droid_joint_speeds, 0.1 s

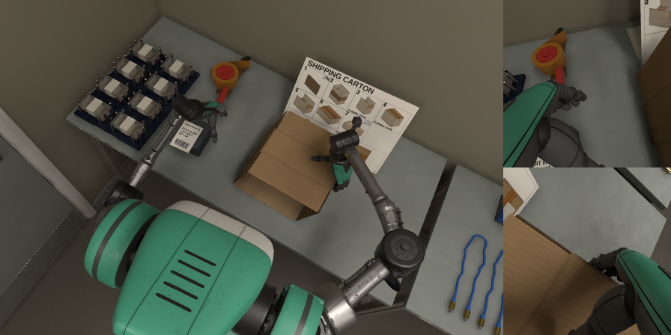R joints 98 35 -102 82 -90 89 -38, 541 -157 1005, 4 46 -89, -9 -88 -46, 96, tips 15 -12 123, 21 106 124, 4 106 125, -13 107 122, -27 102 103. L joints 26 28 -7 104 36 -88 37, 532 234 983, -7 -38 -92, -96 -22 16, 96, tips 15 13 123, 21 -106 124, 4 -106 125, -12 -107 122, -28 -104 102. Torso joints 328. Base. Camera -67 -82 2122, 41 12 -91, 44 -90 8

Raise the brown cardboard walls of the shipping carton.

[0.00, 0.01, 0.00, 0.01, 0.00, 0.00, 0.00, 0.01, 0.000, 0.000, 0.000, 0.000, 0.000, 0.000, 0.000, 0.000, 0.000, 0.000, 0.000, 0.000, 0.000, 0.000, 0.000, 0.15, -0.17, -0.01, -0.10, -0.15, -0.30, 0.55, 0.00, 0.000, 0.000, 0.000, 0.000, 0.000, 0.000, 0.000, 0.000, 0.000, 0.000, 0.000, 0.000, 0.000, 0.000, 0.000, 0.000, 0.000, 0.000, 0.00]
